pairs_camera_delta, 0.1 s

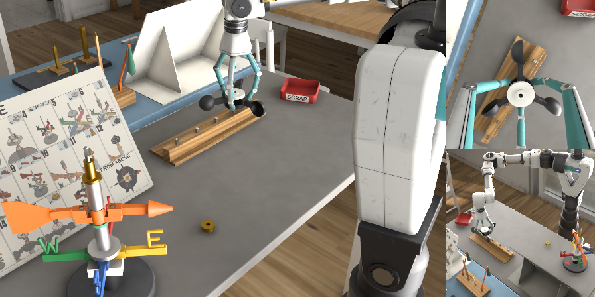R 32 -131 1364, 0 84 55, 73 37 -57, 50, tips 0 -31 199, 26 16 199, -28 17 199. Base. Camera 1462, 0 -83 -55

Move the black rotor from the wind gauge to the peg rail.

position x=+0 y=+4 z=+3 rotation rx=+0.2 ry=+0.1 rz=+0.1 grip=-15 thumb thumb_x=-1 thumb_y=+10 thumb_z=-2 index index_x=-17 index_y=-6 index_z=-4 middle middle_x=+19 middle_y=-9 middle_z=-5 | base forward=+0 left=+0 turn_left=+0.0
